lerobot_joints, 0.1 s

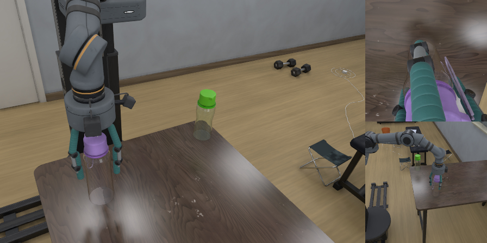R joints 13 7 74 47 -19 69 6, 687 -198 115, 0 1 -100, -70 -72 0, 81. Torso joints 880. Camera 1232 -327 642, -68 45 -58, 51 86 8
{"j1.pos": 12.7, "j2.pos": 6.6, "j3.pos": 74.1, "j4.pos": 47.5, "j5.pos": -18.6, "j6.pos": 68.9, "j7.pos": 5.8, "grip.pos": 64, "t1.pos": 880.0}

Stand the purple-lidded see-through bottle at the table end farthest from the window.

{"j1.pos": 12.1, "j2.pos": 7.2, "j3.pos": 73.2, "j4.pos": 49.4, "j5.pos": -18.1, "j6.pos": 67.0, "j7.pos": 6.5, "grip.pos": 40, "t1.pos": 880.0}
